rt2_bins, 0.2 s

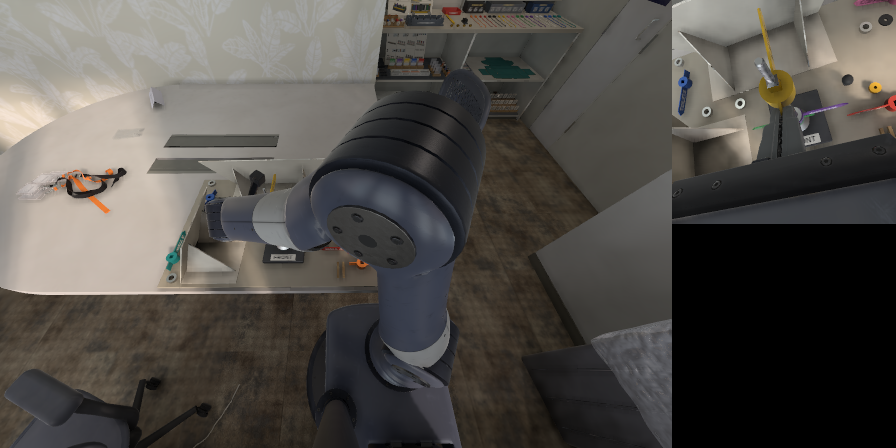R 387 346 280, 65 1 -76, 1 -100 0, 2. Base. Head 0 56. Camera 11 155 778, 56 0 -83, 0 -100 0

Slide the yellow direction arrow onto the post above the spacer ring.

0 127 127 124 128 128 128 255 128 128 128 128 128
